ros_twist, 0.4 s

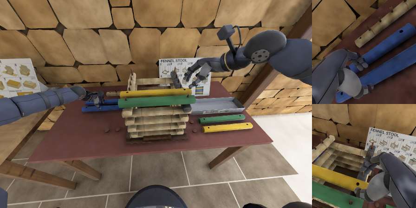R 503 -146 327, -3 52 -85, 100 6 0, 41, tips 15 19 124, 23 75 125, 6 75 126, -10 40 66, -21 39 60. L 658 384 41, 0 0 -100, -100 -7 0, 42, tips 15 -18 124, 23 -75 126, 6 -75 125, -10 -41 65, -22 -40 57. Base. Head -1 45. Camera 132 -1 569, 71 -1 -71, -2 -100 0

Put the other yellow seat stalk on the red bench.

right_twist: {linear: {x: 0.000, y: 0.000, z: 0.000}, angular: {x: 0.00, y: 0.00, z: 0.00}}
right_gripper: {position: 0.041}
right_thumb: {thumb_x: 0.000, thumb_y: 0.000, thumb_z: 0.000}
right_index: {index_x: 0.000, index_y: 0.000, index_z: 0.000}
right_middle: {middle_x: 0.000, middle_y: 0.000, middle_z: 0.000}
right_ring: {ring_x: 0.000, ring_y: 0.000, ring_z: 0.000}
right_little: {little_x: 0.000, little_y: 0.000, little_z: 0.000}
left_twist: {linear: {x: -0.001, y: -0.001, z: 0.229}, angular: {x: 0.00, y: 0.00, z: 0.00}}
left_gripper: {position: 0.042}
left_thumb: {thumb_x: 0.000, thumb_y: 0.000, thumb_z: 0.000}
left_index: {index_x: 0.000, index_y: 0.000, index_z: 0.000}
left_middle: {middle_x: 0.000, middle_y: 0.000, middle_z: 0.000}
left_ring: {ring_x: 0.000, ring_y: 0.002, ring_z: 0.000}
left_little: {little_x: -0.001, little_y: 0.003, little_z: 0.003}
cmd_vel: {linear: {x: 0.000, y: 0.000}, angular: {z: 0.000}}
head: {pan: 0.00, tilt: 0.00}
